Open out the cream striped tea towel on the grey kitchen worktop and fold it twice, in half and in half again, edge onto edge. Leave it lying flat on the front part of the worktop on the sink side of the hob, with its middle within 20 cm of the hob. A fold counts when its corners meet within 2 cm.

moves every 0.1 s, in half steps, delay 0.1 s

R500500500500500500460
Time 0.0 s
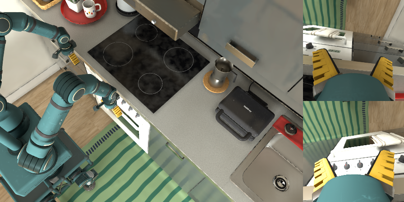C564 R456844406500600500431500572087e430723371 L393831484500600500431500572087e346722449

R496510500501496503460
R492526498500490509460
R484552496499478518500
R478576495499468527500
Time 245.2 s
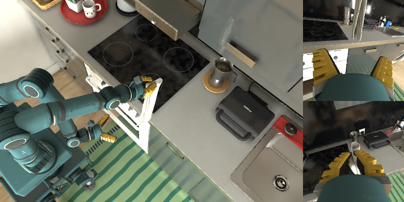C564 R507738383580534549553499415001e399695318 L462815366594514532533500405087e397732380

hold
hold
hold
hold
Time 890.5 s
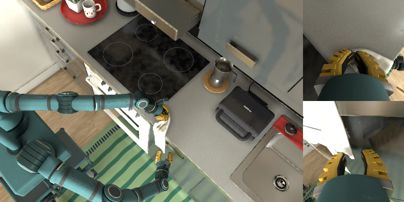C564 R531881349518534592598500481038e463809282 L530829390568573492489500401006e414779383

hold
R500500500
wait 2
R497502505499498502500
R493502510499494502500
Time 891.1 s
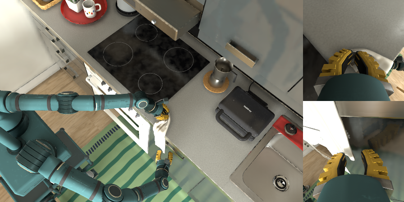C564 R531881350518534592598500481038e463809282 L530829390568573492489500401006e414779383

R489500517500490500500
R486500517500488500500
R482502517500484500500
R482502513500478500500e506508519
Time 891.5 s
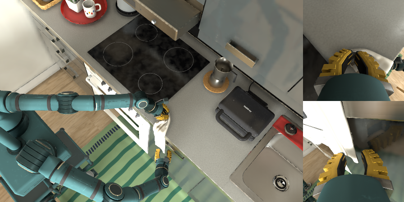C564 R529881353512534593599500487038e464808284 L530829390568573492489500401006e414779383

R482502508500474500500e507510524
R481500506500474500500
R480502507500474500500
R480502512500476500500e512498532
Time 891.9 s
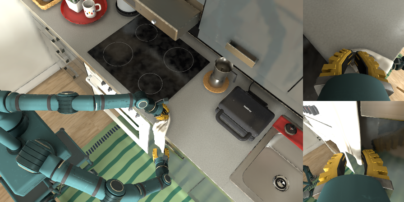C564 R524881355497534594600500503038e466810288 L530829390568573492489500401006e414779383

R477502513500478500500
R477500513500482500500
R480502512499484502500
R485502510499488502500
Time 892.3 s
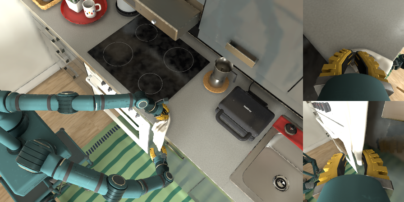C564 R520881357483534592598500518038e468809293 L530829390568573492489500401006e414779383

R494502506
hold
hold
hold
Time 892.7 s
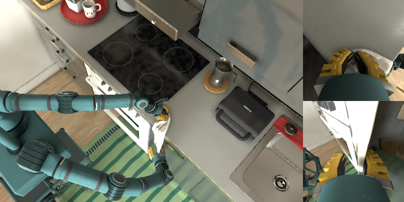C564 R518882359478534591597500524038e468810295 L530829390568573492489500401006e414779383

hold
hold
hold
hold
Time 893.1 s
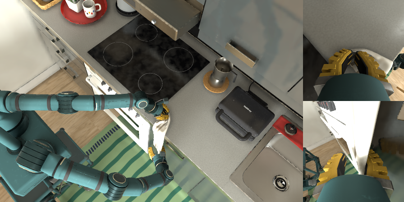C564 R518882359478534591597500524038e468810295 L530829390568573492489500401006e414779383

hold
hold
hold
hold
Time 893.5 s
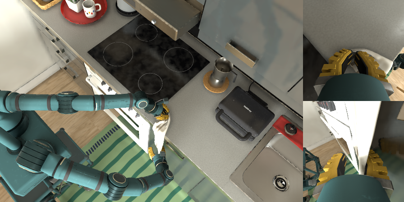C564 R518882359478534591597500524038e468810295 L530829390568573492489500401006e414779383

hold
hold
R499506502498500499500
R496510503496500498500
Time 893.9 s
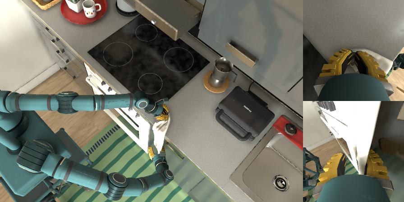C564 R518882359478534591597500524038e468810295 L530829390568573492489500401006e414779383

R493512505496500498500
R492510507496500500500
R491508509
R492504511
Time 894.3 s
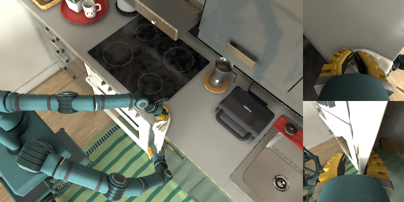C564 R517884359478537590597500524038e468809294 L530829390568573492489500401006e414779383

R492504511
R491502513503500499500
R493502510
R492502507
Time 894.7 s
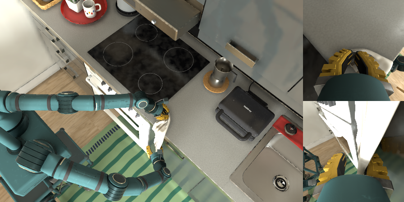C564 R515884362478537590597500524038e468809294 L530829390568573492489500401006e414779383

R496502503
R499502502
hold
hold
hold
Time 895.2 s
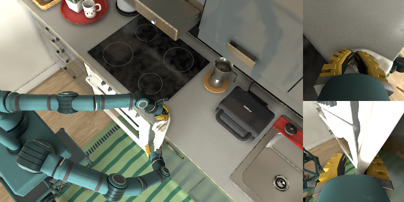C564 R514884363478536591597500524038e468809294 L530829390568573492489500401006e414779383

R505500496
R509498491
R514496487
R517494486
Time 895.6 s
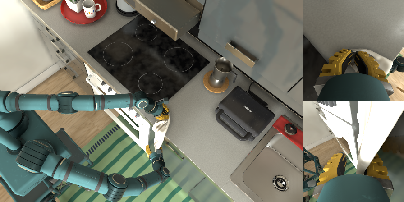C564 R514884362478536591597500524038e468809294 L530829390568573492489500401006e414779383

R517494484e504496509
R516494483e506496510
R515496485
R510496490
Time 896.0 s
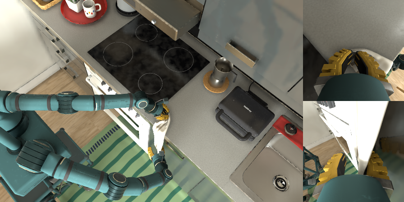C564 R518883359478536591597500524038e469809295 L530829390568573492489500401006e414779383

R506498497
hold
hold
hold
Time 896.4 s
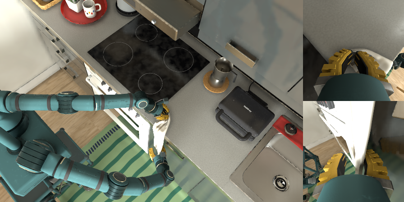C564 R519882357478536591597500524038e469809295 L530829390568573492489500401006e414779383

hold
hold
hold
hold
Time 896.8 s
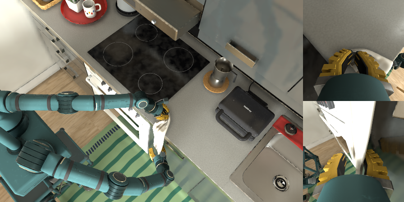C564 R519882357478536591597500524038e469809295 L530829390568573492489500401006e414779383

hold
hold
hold
hold
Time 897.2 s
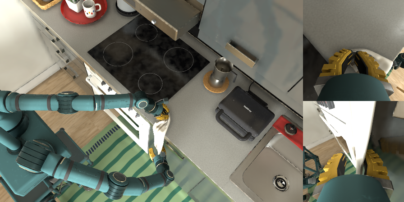C564 R519882357478536591597500524038e469809295 L530829390568573492489500401006e414779383

hold
R507502499500504500500
R512502499500508500500
R513502500500510500500
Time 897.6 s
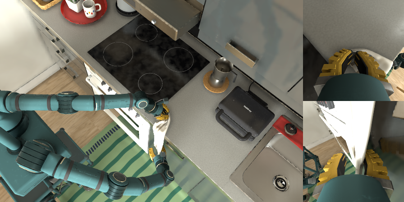C564 R519882357479536591597499523038e469809295 L530829390568573492489500401006e414779383

R512500499500508500500
hold
R504500500500502500500
hold
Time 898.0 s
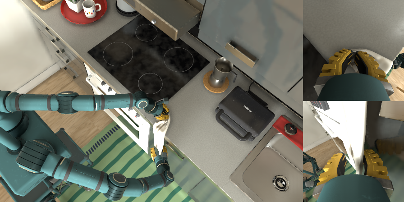C564 R521882357484536592598499518038e468809295 L530829390568573492489500401006e414779383

hold
hold
hold
hold
R500502500499500502462
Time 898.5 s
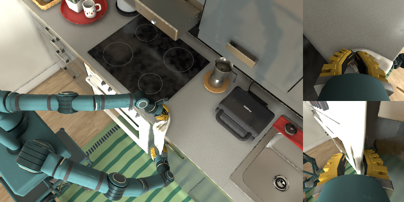C564 R522882357484536592598499517038e468809295 L530829390568573492489500401006e414779383

hold
R500500500500500500500
hold
hold
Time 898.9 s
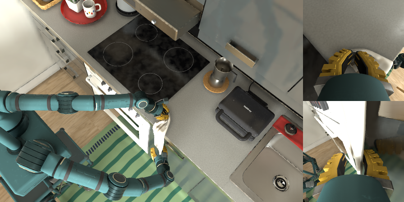C564 R521882357484536592598500517036e468809295 L530829390568573492489500401006e414779383

hold
R502502501
hold
hold
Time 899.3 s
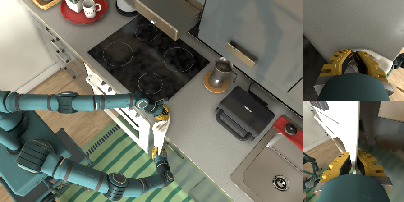C564 R522882357484536592599500517001e468809294 L530829390568573492489500401006e414779383

hold
hold
hold
hold
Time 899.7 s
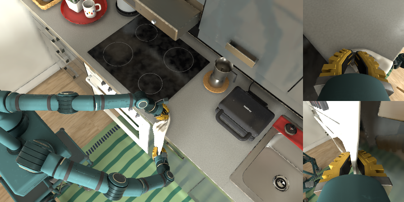C564 R522882357484536592599500517001e468809295 L530829390568573492489500401006e414779383

hold
hold
hold
hold
